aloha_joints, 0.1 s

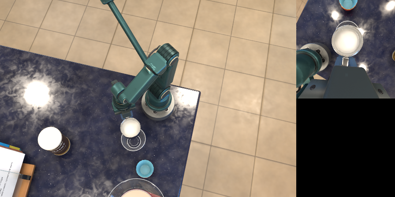R joints -12 -13 133 8 58 -70, 159 20 120, 2 13 -99, 97 -23 -1, 17. Camera 250 354 1237, -17 -31 -94, -86 51 -1
[-0.203, -0.221, 2.318, 0.142, 1.005, -1.214, 0.21]

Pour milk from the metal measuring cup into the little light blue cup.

[-0.522, -0.104, 2.219, 0.188, 1.000, -0.987, 0.00]
